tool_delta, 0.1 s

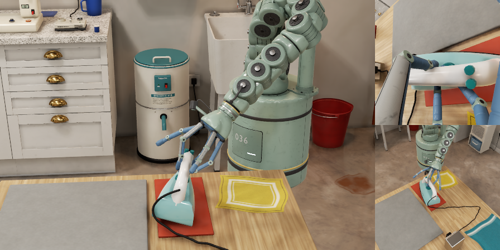R -25 840 1544, -65 66 -37, 66 74 17, 5, tips 0 -6 190, 126 -41 175, 6 8 191, -6 8 191, -126 -41 175. Camera 972, 0 42 91, 100 1 0

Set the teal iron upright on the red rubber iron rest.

R500502500500500500495t500510495i500500500m499496499r502497499l500500500
